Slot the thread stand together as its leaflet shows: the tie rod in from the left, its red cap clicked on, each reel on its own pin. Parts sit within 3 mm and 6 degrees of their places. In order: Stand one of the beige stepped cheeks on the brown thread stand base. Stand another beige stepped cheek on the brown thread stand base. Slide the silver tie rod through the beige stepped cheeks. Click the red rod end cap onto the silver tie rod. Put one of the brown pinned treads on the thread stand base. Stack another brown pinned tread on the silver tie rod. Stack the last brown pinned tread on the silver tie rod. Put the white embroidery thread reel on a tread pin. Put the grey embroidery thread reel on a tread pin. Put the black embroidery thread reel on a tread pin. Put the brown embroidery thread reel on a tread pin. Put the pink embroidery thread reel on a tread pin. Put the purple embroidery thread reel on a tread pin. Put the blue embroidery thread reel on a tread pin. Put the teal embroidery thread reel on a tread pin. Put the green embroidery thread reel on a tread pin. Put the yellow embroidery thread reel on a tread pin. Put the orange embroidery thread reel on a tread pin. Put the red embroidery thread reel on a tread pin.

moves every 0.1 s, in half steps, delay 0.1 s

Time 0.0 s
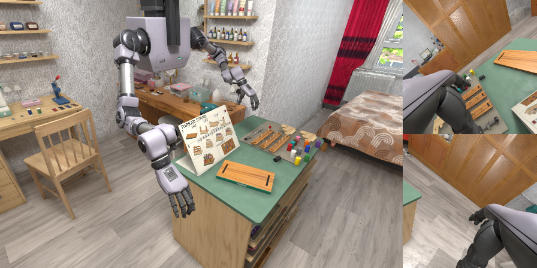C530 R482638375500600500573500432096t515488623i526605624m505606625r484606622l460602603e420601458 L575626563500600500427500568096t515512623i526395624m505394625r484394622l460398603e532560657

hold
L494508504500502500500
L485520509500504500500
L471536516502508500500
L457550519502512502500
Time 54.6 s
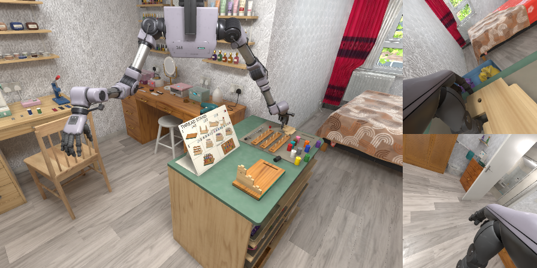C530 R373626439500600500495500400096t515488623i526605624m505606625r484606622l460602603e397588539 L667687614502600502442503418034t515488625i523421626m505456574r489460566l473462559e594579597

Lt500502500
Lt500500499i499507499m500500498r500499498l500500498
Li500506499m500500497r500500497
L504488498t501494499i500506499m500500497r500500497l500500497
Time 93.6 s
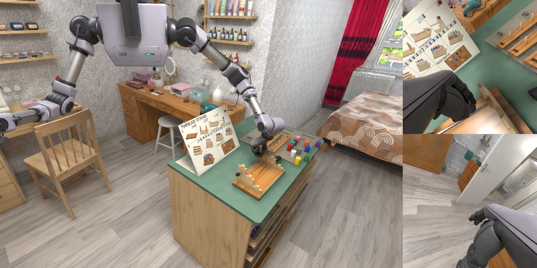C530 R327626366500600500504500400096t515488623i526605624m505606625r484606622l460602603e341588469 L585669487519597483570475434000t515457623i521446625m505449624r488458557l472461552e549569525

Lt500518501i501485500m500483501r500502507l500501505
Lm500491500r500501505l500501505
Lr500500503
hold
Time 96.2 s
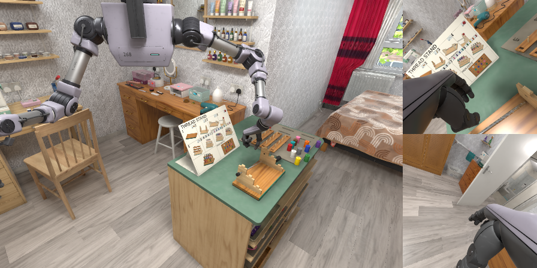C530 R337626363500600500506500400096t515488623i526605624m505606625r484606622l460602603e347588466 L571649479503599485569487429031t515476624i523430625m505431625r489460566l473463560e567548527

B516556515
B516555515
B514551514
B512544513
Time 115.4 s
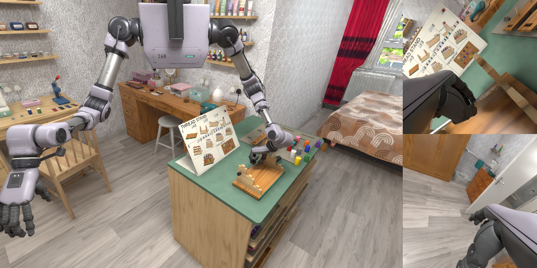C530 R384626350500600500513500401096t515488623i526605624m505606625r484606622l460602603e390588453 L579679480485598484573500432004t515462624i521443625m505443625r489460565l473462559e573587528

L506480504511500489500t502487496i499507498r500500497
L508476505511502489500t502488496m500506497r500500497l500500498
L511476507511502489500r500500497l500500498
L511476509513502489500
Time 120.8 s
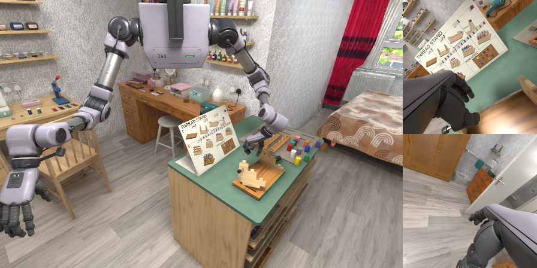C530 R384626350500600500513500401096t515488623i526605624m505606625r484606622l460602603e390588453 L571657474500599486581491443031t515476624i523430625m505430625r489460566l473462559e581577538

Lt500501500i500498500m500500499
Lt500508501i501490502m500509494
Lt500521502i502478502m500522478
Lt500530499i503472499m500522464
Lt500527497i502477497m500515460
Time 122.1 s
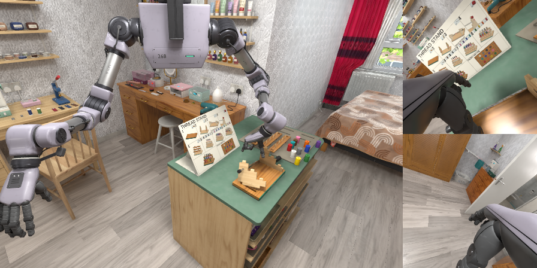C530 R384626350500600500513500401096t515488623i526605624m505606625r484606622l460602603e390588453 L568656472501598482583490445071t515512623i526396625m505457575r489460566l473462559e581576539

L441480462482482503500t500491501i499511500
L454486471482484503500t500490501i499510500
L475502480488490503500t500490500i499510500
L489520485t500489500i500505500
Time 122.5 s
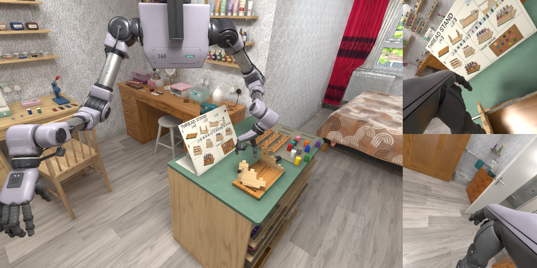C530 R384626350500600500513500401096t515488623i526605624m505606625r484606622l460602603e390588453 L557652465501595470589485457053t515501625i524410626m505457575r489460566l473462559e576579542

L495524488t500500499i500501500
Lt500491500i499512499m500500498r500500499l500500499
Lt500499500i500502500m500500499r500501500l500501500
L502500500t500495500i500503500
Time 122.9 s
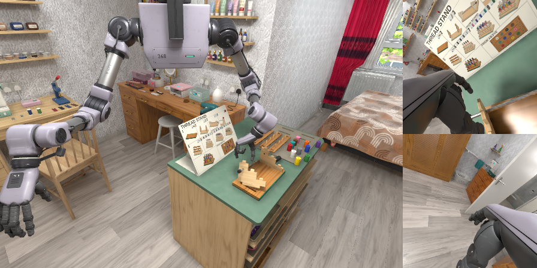C530 R384626350500600500513500401096t515488623i526605624m505606625r484606622l460602603e390588453 L556656463501595469590486458039t515492624i524420625m505456573r489460565l473462559e571583541

Lt500501500i501495500m500500501r500500501l500500501
L500508498
L502520494t500501500
L501528490
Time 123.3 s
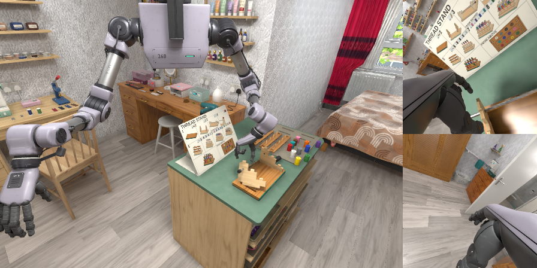C530 R384626350500600500513500401096t515488623i526605624m505606625r484606622l460602603e390588453 L556657462501595469590486458041t515492624i524416625m505457574r489460566l473462560e570584540

L501532490
L499530490
L499526492
L500518494
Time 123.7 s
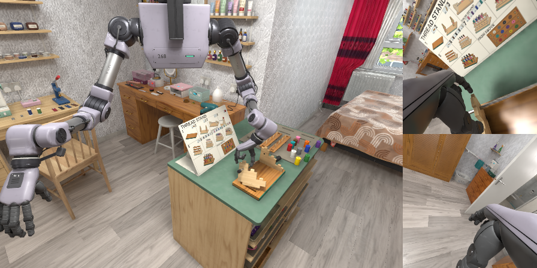C530 R384626350500600500513500401096t515488623i526605624m505606625r484606622l460602603e390588453 L556664460501595469590486458041t515492624i524415625m505456574r489460566l473462560e565588537

hold
hold
Lt500499500i500503500
Lt500496500i499506500
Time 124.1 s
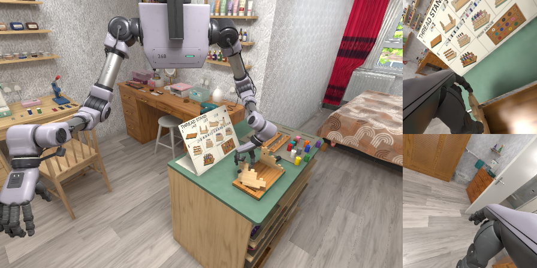C530 R384626350500600500513500401096t515488623i526605624m505606625r484606622l460602603e390588453 L556665460501595469590486458041t515492624i524416625m505456574r489460566l473462560e563590536

Lt500492500i499509500
Lt500490500i500505500
Lt500491500i500505500
Lt500502500i500502500
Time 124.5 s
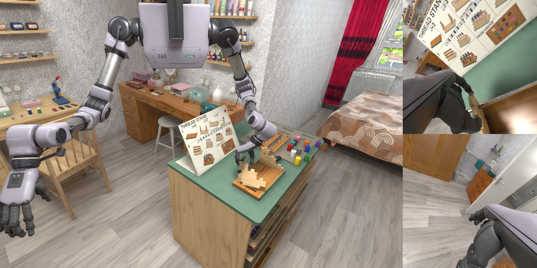C530 R384626350500600500513500401096t515488623i526605624m505606625r484606622l460602603e390588453 L556665460501595469590485458029t515484624i523423625m505456574r489460566l473462560e563590536

Lt500498500i499508499m500500498r500500498l500500498
Lt501491499i499513498m500500497r500500497
L502500500500502500500t501486498i499514497m500500497r500500497l500500497
L502492498500504502500t502482497i499515497m500500497r500500497
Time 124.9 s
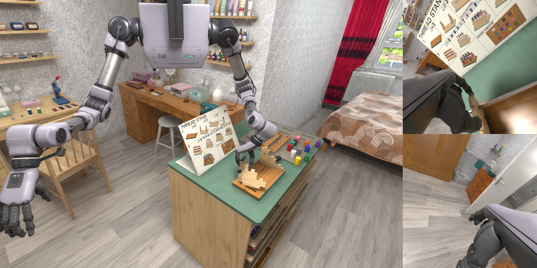C530 R384626350500600500513500401096t515488623i526605624m505606625r484606622l460602603e390588453 L556665460501595469589486458028t515485625i523427625m505456572r489460564l473462558e563590536

L502482494502506504500i499515497m500500497r500500497l500500498
L501480492505508508500m500500497r500500497l500500498
L501484490507510510500i499516496m500500497r500500497l500500498
L503490490509510509500
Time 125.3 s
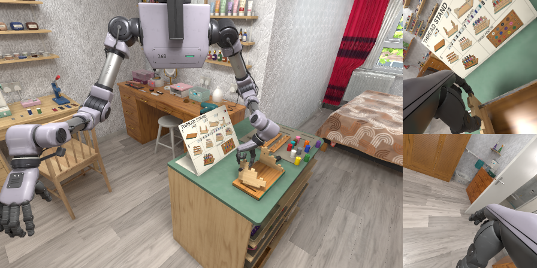C530 R384626350500600500513500401096t515488623i526605624m505606625r484606622l460602603e390588453 L556662459495596472588490453027t514484624i523427626m505456568r489460560l473462555e565589534

L501492488509512509500m500500497r500499497l500499498
L501494488509514509500
L501496488509512509500t502484498m500500497l500499498
L503496488507510510500m500499498r500499499l500499498
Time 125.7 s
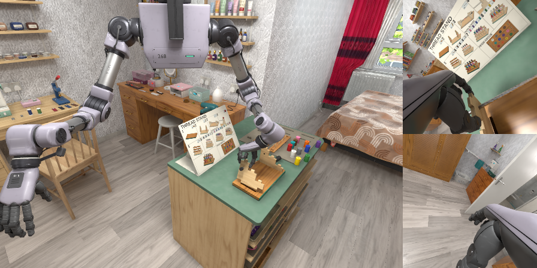C530 R384626350500600500513500401096t515488623i526605624m505606625r484606622l460602603e390588453 L556660456486597479583500444027t514484624i523427625m505456565r488459557l473461553e566591526

L503496490507510510500
L502496494t503485498i499515497m500499499r500499499l500499499
hold
Lt503486498i499514497r500499499
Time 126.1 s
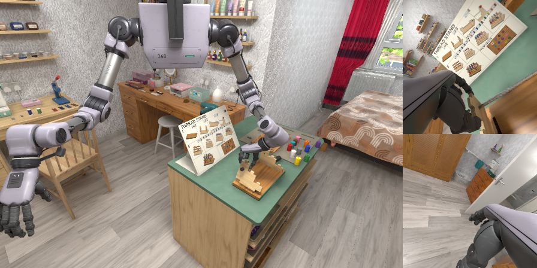C530 R384626349500600500513500401096t515488623i526605624m505606625r484606622l460602603e390588453 L556660455480596483580506440028t514484625i523427625m505455563r488458556l472460551e566593520

Lt502487498i499513497
hold
L500502502t501488498i499512497
L502504504i499512498
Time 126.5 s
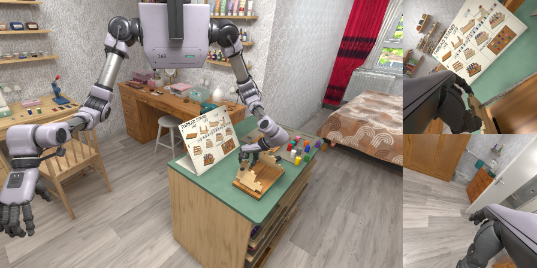C530 R384626350500600500513500401096t515488623i526605624m505606625r484606622l460602603e390588453 L556660455480597483580506440028t515485625i523427625m505455563r488457555l472460551e566593520

L504506506498500498500t502485498i499513498
L505506508t502483497i499514497
L504506506t502484498
Lt502487498i499513497
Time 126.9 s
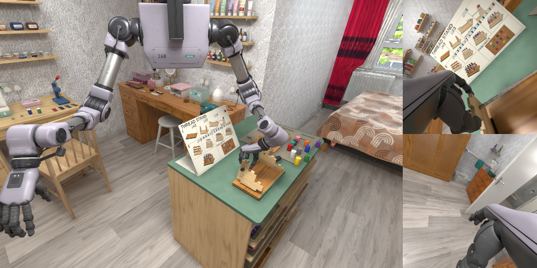C530 R384626350500600500513500401096t515488623i526605624m505606625r484606622l460602603e390588453 L557661456481597482580505440028t514484624i523427626m505455563r488457555l472460551e566592521

Lt502489498i499512497
Lt502490499i499511498
Li499510498
L498500500t502486498i499511497
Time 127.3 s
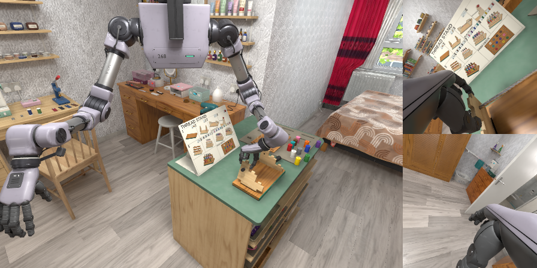C530 R384626350500600500513500401096t515488623i526605624m505606625r484606622l460602603e390588453 L558661456481597482580505440029t515485624i523428626m505455563r488457555l472460551e566592521

L498504502t502485498
L498506502500498500500i499512497
L498506500t502483498i499514497
L498506498i499515497
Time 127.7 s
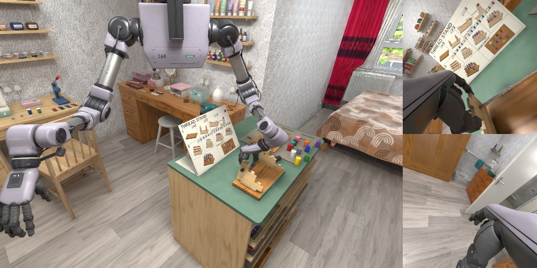C530 R384626350500600500513500401096t515488623i526605624m505606625r484606622l460602603e390588453 L557662456481597482580505441028t515485624i523427625m505455563r488457555l472460551e566593521

L498506498t502483497
Lt502485498
hold
L500500500t502487498i499514497
Lt502488498i499513497
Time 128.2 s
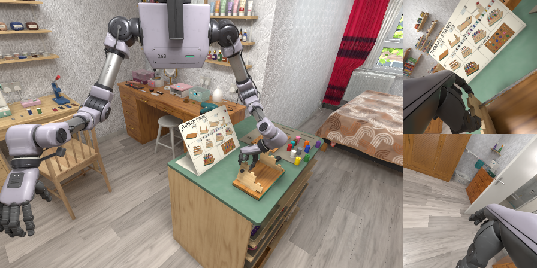C530 R384626350500600500513500401096t515488623i526605624m505606625r484606622l460602603e390588453 L557663456481597482581505441028t515484624i523427626m505455563r488457555l472460551e565593521

Li499512497
L500500498t502489499
L496498494t502486498i499513497
L491498491t502483498i499514497
L489498489t502482497i499515497
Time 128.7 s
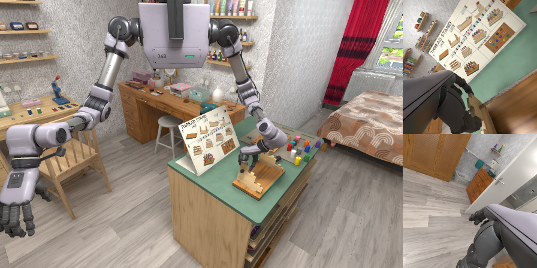C530 R384626350500600500513500401096t515488623i526605624m505606625r484606622l460602603e390588453 L556663456481597482581505441028t515485624i523427625m505455563r488457555l472460551e565593520

L491498491
L491500491t502485498
L491502489
L491504489t502487498i499514497
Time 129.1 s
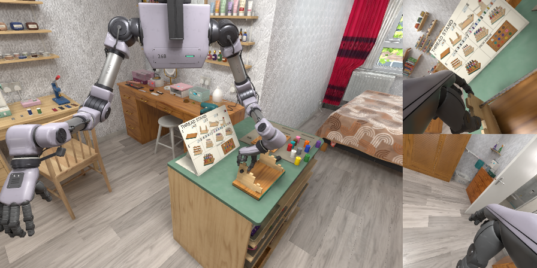C530 R384626350500600500513500401096t515488623i526605624m505606625r484606622l460602603e390588453 L554663453481597482581505441028t515484624i523427626m505455563r488457555l472460551e562595519

L491504493t502488498i499513497
L494506494t502489499i499512498
L496508496i499511498
Lt501487498i499512497
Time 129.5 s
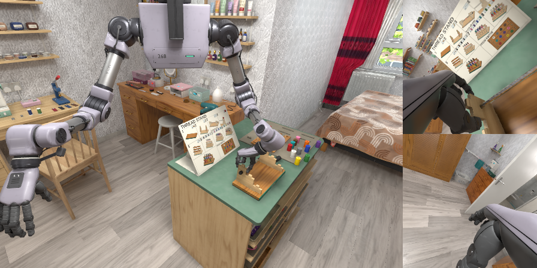C530 R384626350500600500513500401096t515488623i526605624m505606625r484606622l460602603e390588453 L553664452481597482581505441028t515485624i523427626m505455563r488457555l472460551e560596517

Lt501488498
hold
Lt502486498
Lt501489499i499510498
Lt501497500i500503500
Lt500501500i500499500
hold
Lt500501500i500499500
Lt500501500
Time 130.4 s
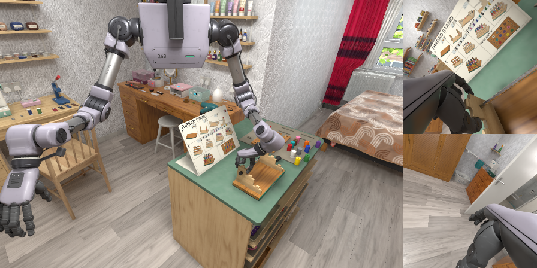C530 R384626350500600500513500401096t515488623i526605624m505606625r484606622l460602603e390588453 L552665452481597482581505441031t514487624i523426625m505455563r488457555l472460551e559596516

Lt500503500i500497500
Lt500506500i501492500m500501504r500501503l500501503
Li501491500m500502507r500501505l501502505
Lm500502507r500501505l501502505
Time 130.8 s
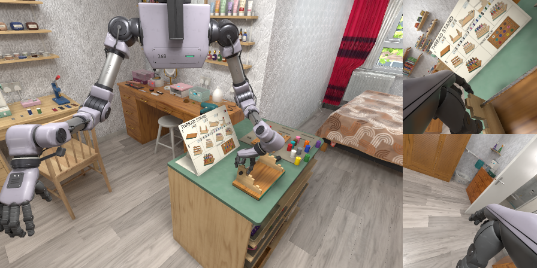C530 R384626350500600500513500401096t515488623i526605624m505606625r484606622l460602603e390588453 L552665451481597482581505441038t514491624i523420626m505456565r488458557l473461553e559596516

Lt501500500m500500506r500501505l500501505
L500500498i500499500m500499505r500501505
Lr500501504
Lr500501503l500500501
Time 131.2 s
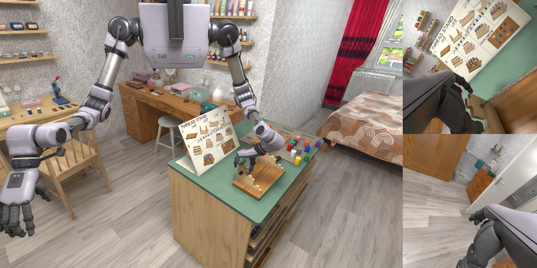C530 R384626350500600500513500401096t515488623i526605624m505606625r484606622l460602603e390588453 L552665451481597482581505441040t515492624i524416626m505456573r489459564l473462559e559596516

hold
hold
L504480504
L509460509
L515454513
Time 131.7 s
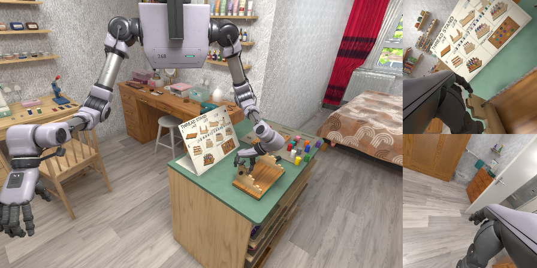C530 R384626349500600500513500401096t515488623i526605624m505606625r484606622l460602603e390588453 L552663451481596482581505441040t515492624i524416626m505456574r489460566l473462559e560596517

L515462519500500500500
L524486530
L535510546500500498500
L544524557
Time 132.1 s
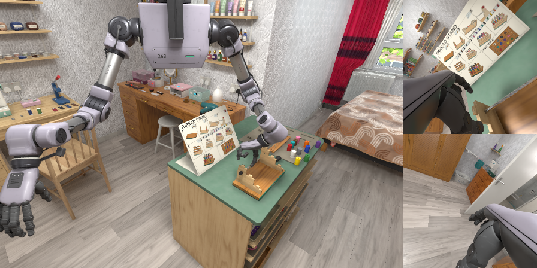C530 R384626349500600500513500401096t515488623i526605624m505606625r484606622l460602603e390588453 L556656456482597482581504441041t515492624i524416626m505456574r489460566l473462559e569591523

L546526559502502498500
L539520550
L524512534500500498500
L513508519500500498500
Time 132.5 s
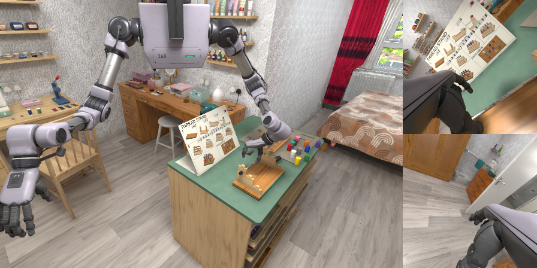C530 R384626350500600500513500401096t515488623i526605624m505606625r484606622l460602603e390588453 L566661467483597483580503440041t515492624i524416626m505456574r489460566l473462559e576584530

hold
hold
hold
hold
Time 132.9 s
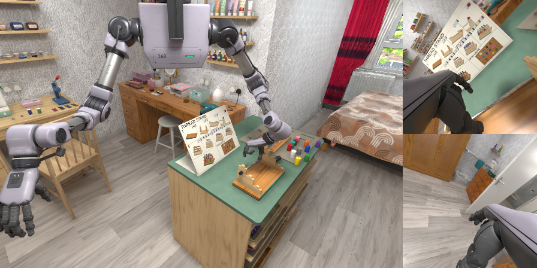C530 R384626349500600500513500401096t515488623i526605624m505606625r484606622l460602603e390588453 L567662470484597483580503440041t515492624i524416626m505456574r489460566l473462559e578582532

Lt500502500i500496500m500500504
Lt500509501i501490501m500495523
Lt500515500i501485500m500472544
Lt500517498i501487499m500449543
Li501491498m500446525
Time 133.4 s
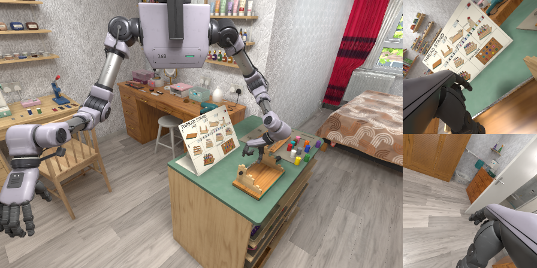C530 R384626350500600500513500401096t515488623i526605624m505606625r484606622l460602603e390588453 L567662470484597483580503440058t515501625i525405626m505450601r489460566l473462559e578582532

Li501494499m500467506
Lm500484500
Lt500501500
hold
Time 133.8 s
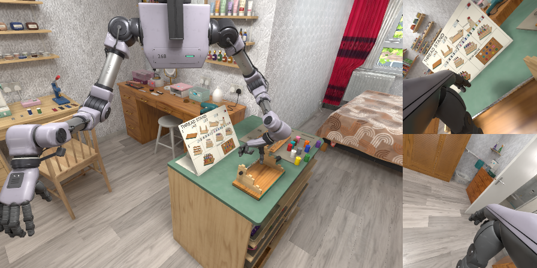C530 R384626350500600500513500401096t515488623i526605624m505606625r484606622l460602603e390588453 L567662470484597483580503440096t515512623i526395624m505396626r489460566l473462559e578582532

L507502508
L518508523502500498500
L533514544t500492501i499507501m500504499
L544520561500500496500t500488501i499510501m500507499
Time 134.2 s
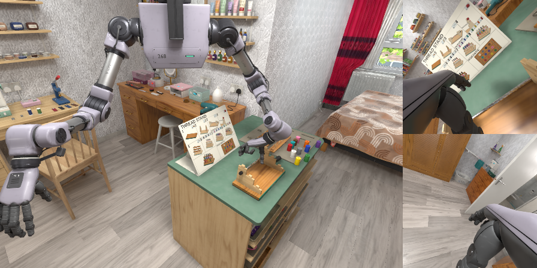C530 R384626349500600500513500401096t515488623i526605624m505606625r484606622l460602603e390588453 L569663472484597483580503440096t515512623i526394624m505393626r489460566l473462559e579581533

L548522565t500487501i499511501m500509500
L540520555500502496500t500489500i499510500m500510500
L526522534t500489500i499510500m500511500
L511530513t500489500i499510500m500511500
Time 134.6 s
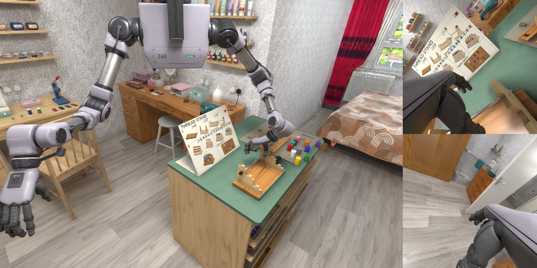C530 R384626350500600500513500401096t515488623i526605624m505606625r484606622l460602603e390588453 L579667485487598483580501440076t515498624i525408626m505404625r489460566l473462559e584574538

L498526500t500489500i499510500m500511500
L496514498t500489500i499511500m500511500
Lt500490500i499511500m500511500
Lt500492500i500505500m500510500
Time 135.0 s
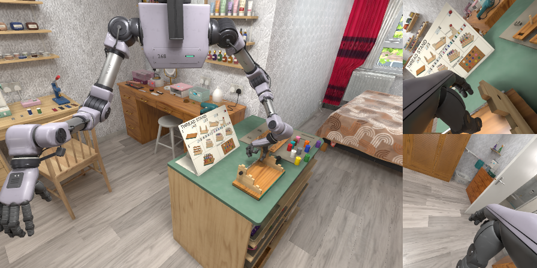C530 R384626349500600500513500401096t515488623i526605624m505606625r484606622l460602603e390588453 L580672486487598483580500440049t515484624i523422626m505418625r489460566l473462559e581577537

Lt500498500i500505500m500505500
Lt500498500m500505500
Lt500498500i500504500m500501500
L500502498t499500500i500501500
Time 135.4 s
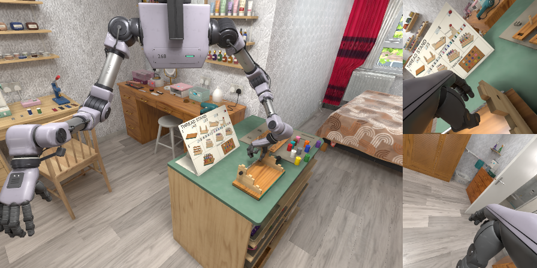C530 R384626350500600500513500401096t515488623i526605624m505606625r484606622l460602603e390588453 L580672486487598483580500440034t515477624i523429626m505428625r489460566l473462559e581577537

L496516496t500499500i500501500m500501500
L494530494500498500500i500499500m500502500
L493532492
L496526494
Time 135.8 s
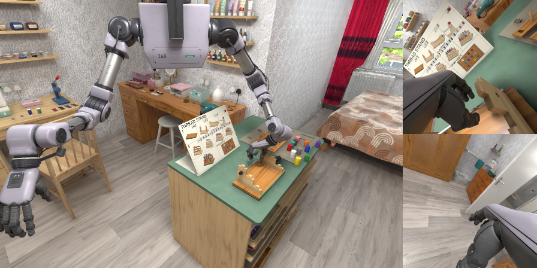C530 R384626350500600500513500401096t515488623i526605624m505606625r484606622l460602603e390588453 L579675486487598483580500440031t515476624i522431626m505429625r489460566l473462559e578580536

L498514498
hold
L500500500
Lt500498500i500503500m500502500
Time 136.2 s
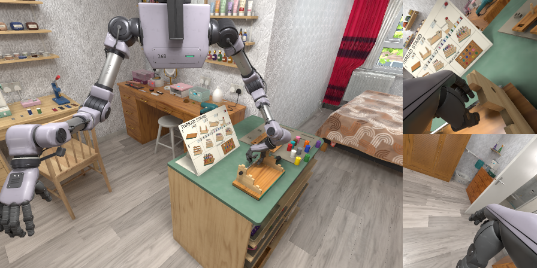C530 R384626350500600500513500401096t515488623i526605624m505606625r484606622l460602603e390588453 L578679485487598483580500440031t515476624i523430626m505430625r489460566l473462559e575583534

Lt500495500i499506500m500504500
Li499506500m500504500
Lt500495500i499506500m500504500
Lt500496500i499506499m500504500
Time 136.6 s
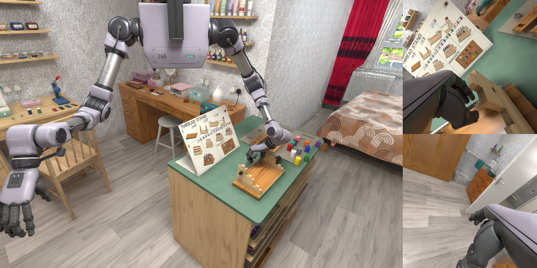C530 R384626350500600500513500401096t515488623i526605624m505606625r484606622l460602603e390588453 L578679485487598483580500440021t515471624i522436626m505434625r489460566l473462559e575583534

Lt500496500i499507499m500504500
Lt500496500i499506500m500505500
Lt500496500m500505500
Lt500496500i500505500m500505500
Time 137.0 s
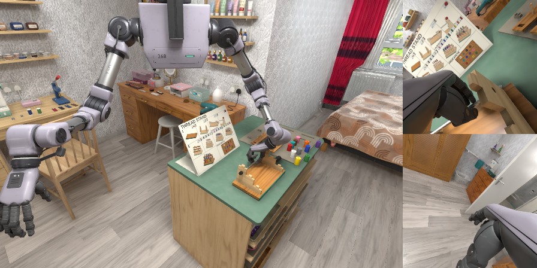C530 R384626350500600500513500401096t515488623i526605624m505606625r484606622l460602603e390588453 L578679485487598483580500440010t515466624i521443626m505440625r489460566l473462559e575583534

Lt500495500i500501500m500505500
Lt500499500m500505500
Lm500502500
Lt500494498i499506498m500502498r500500499
Lt501488496i499509497m500504497r500500497l500500498
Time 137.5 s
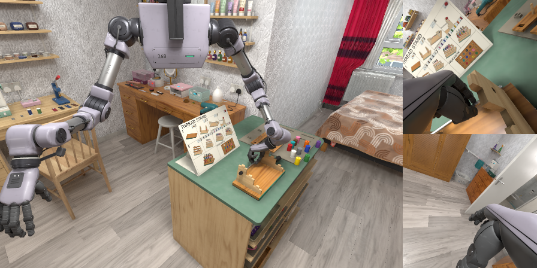C530 R384626350500600500513500401096t515488623i526605624m505606625r484606622l460602603e390588453 L578679485487598483580500440005t515465625i521444626m505444626r489460566l473462559e575583534

Lt502484495i499510497m500506497
Lr500500497l500500497
Lr500500497
Lm500506497l500500498
